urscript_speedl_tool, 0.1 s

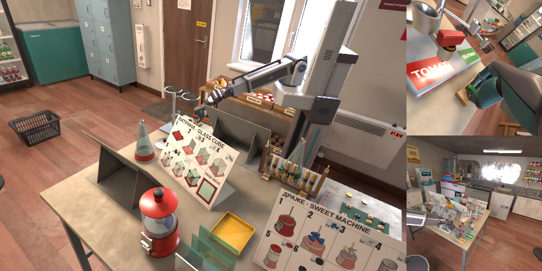R 24 817 1422, 0 100 0, -96 0 28, 7, tips 15 38 121, 21 61 122, 4 58 123, -12 55 119, -28 56 107. Base. Camera 845, 4 55 83, 100 -7 0

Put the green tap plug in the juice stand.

speedl(in_tool([-0.004, -0.008, -0.109, 0.00, 0.00, 0.00]), a=5)
rq_move(255)
set_thumb([0.000, 0.017, -0.010])
set_index([0.001, -0.012, 0.001])
set_middle([0.000, 0.000, 0.000])
set_ring([0.000, 0.000, 0.000])
set_little([0.000, 0.000, 0.000])
set_base([0.000, 0.000, 0.00])
